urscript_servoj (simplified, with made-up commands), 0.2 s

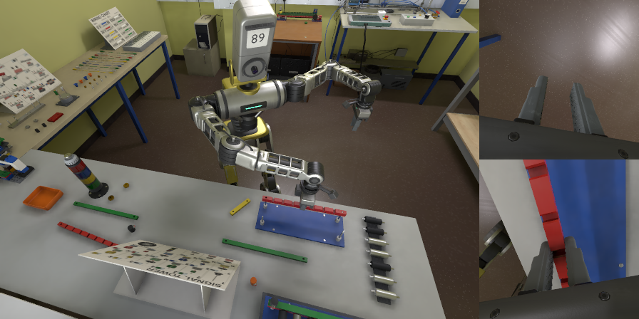R joints 93 -8 -102 54 -81 82 2, 495 79 862, 0 -1 -100, 86 -51 0, 16. L joints 97 121 -86 122 -88 100 -114, 201 499 927, 0 0 -100, -90 43 0, 29. Torso joints 346. Base. Camera 874 -273 1665, -65 17 -74, 29 96 -4
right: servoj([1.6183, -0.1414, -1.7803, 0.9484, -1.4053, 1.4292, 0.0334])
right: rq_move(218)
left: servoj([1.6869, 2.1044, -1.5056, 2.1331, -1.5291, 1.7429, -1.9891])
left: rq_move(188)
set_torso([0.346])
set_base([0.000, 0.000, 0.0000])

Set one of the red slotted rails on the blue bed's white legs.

right: servoj([1.5917, -0.1426, -1.7944, 0.9473, -1.4199, 1.4048, 0.0353])
right: rq_move(255)
set_base([0.000, 0.000, -0.0004])
